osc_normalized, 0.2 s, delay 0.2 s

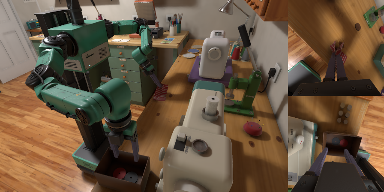R 514 -427 898, 0 0 -100, -99 -14 0, 56. L 434 142 818, 56 -2 -83, 70 -53 48, 3. Camera 715 -684 1330, -36 75 -56, 92 39 -7

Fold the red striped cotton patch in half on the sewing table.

[0.000, 0.001, 0.000, 0.000, 0.000, 0.000, -0.39, -0.022, 0.047, -0.065, -0.119, 0.020, 0.155, 0.85]
